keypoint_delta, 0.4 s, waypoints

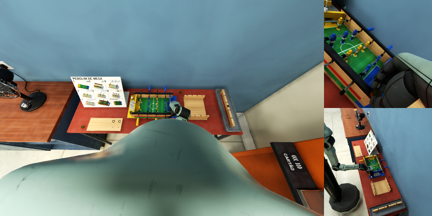R 90 837 399, 0 100 -1, -20 1 98, 16, tips 18 37 148, 31 72 150, 7 74 149, -13 48 73. Base. Head 10 62. Camera 944, 0 88 47, 100 0 0

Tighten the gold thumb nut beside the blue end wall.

R499500499489501517513500487t503512496i499494498m500494498r500501496 E500500
